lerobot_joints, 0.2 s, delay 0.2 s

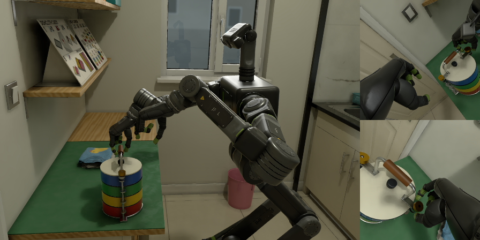R joints 76 2 -65 86 37 -91 54, 529 98 203, 0 0 -100, 97 26 0, 15, tips 8 26 124, 23 67 125, 7 45 66, -10 42 59, -22 40 53. L joints 62 78 -28 127 76 -77 34, 427 313 340, 20 -4 -98, -96 20 -21, 26, tips 15 -18 124, 15 -75 125, 6 -44 74, -10 -40 66, -21 -39 60. Torso joints 270. Base. Camera 432 1233 700, -11 -94 -31, -99 11 3
{"right_j1.pos": 75.5, "right_j2.pos": 2.1, "right_j3.pos": -65.3, "right_j4.pos": 85.5, "right_j5.pos": 37.4, "right_j6.pos": -90.6, "right_j7.pos": 54.2, "right_grip.pos": 16, "right_thumb_x.pos": 7.7, "right_thumb_y.pos": 25.6, "right_thumb_z.pos": 124.3, "right_index_x.pos": 23.2, "right_index_y.pos": 67.0, "right_index_z.pos": 125.5, "right_middle_x.pos": 6.9, "right_middle_y.pos": 44.9, "right_middle_z.pos": 66.2, "right_ring_x.pos": -10.3, "right_ring_y.pos": 42.3, "right_ring_z.pos": 58.9, "right_little_x.pos": -21.8, "right_little_y.pos": 40.5, "right_little_z.pos": 53.0, "left_j1.pos": 62.1, "left_j2.pos": 78.1, "left_j3.pos": -28.4, "left_j4.pos": 127.1, "left_j5.pos": 76.2, "left_j6.pos": -77.5, "left_j7.pos": 33.5, "left_grip.pos": 28, "left_thumb_x.pos": 15.3, "left_thumb_y.pos": -18.1, "left_thumb_z.pos": 124.4, "left_index_x.pos": 15.4, "left_index_y.pos": -75.3, "left_index_z.pos": 125.2, "left_middle_x.pos": 5.9, "left_middle_y.pos": -43.7, "left_middle_z.pos": 73.8, "left_ring_x.pos": -10.0, "left_ring_y.pos": -40.3, "left_ring_z.pos": 66.3, "left_little_x.pos": -21.0, "left_little_y.pos": -39.1, "left_little_z.pos": 59.8, "t1.pos": 270.3, "forward.pos": 0.0, "left.pos": 0.0, "turn_left.pos": 0.0}

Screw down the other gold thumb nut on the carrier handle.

{"right_j1.pos": 75.5, "right_j2.pos": 2.1, "right_j3.pos": -65.3, "right_j4.pos": 85.5, "right_j5.pos": 37.3, "right_j6.pos": -90.6, "right_j7.pos": 54.2, "right_grip.pos": 0, "right_thumb_x.pos": 5.5, "right_thumb_y.pos": 41.0, "right_thumb_z.pos": 124.0, "right_index_x.pos": 26.3, "right_index_y.pos": 52.1, "right_index_z.pos": 123.4, "right_middle_x.pos": 6.9, "right_middle_y.pos": 44.9, "right_middle_z.pos": 67.4, "right_ring_x.pos": -10.3, "right_ring_y.pos": 42.3, "right_ring_z.pos": 60.5, "right_little_x.pos": -21.6, "right_little_y.pos": 40.7, "right_little_z.pos": 54.9, "left_j1.pos": 62.1, "left_j2.pos": 78.1, "left_j3.pos": -28.4, "left_j4.pos": 127.1, "left_j5.pos": 76.2, "left_j6.pos": -77.5, "left_j7.pos": 33.5, "left_grip.pos": 27, "left_thumb_x.pos": 15.7, "left_thumb_y.pos": -17.6, "left_thumb_z.pos": 124.4, "left_index_x.pos": 15.3, "left_index_y.pos": -75.8, "left_index_z.pos": 125.2, "left_middle_x.pos": 5.8, "left_middle_y.pos": -43.6, "left_middle_z.pos": 73.2, "left_ring_x.pos": -10.0, "left_ring_y.pos": -40.3, "left_ring_z.pos": 66.3, "left_little_x.pos": -20.9, "left_little_y.pos": -39.1, "left_little_z.pos": 59.9, "t1.pos": 270.4, "forward.pos": 0.1, "left.pos": 0.0, "turn_left.pos": 0.0}
